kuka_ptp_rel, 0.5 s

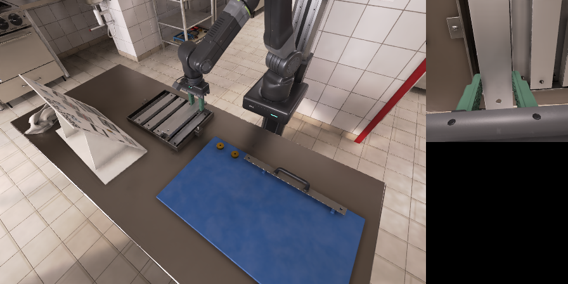R joints 21 31 98 1 50 -21, 436 -214 961, 0 1 -100, -1 -100 -1, 39. Torso joints 480. Base. Camera 923 223 1510, -51 -37 -78, -57 82 -2

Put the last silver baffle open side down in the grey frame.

PTP_REL {A1 1.88, A2 1.91, A3 0.44, A4 -0.22, A5 -2.48, A6 -2.20}
GRIP(29.6)
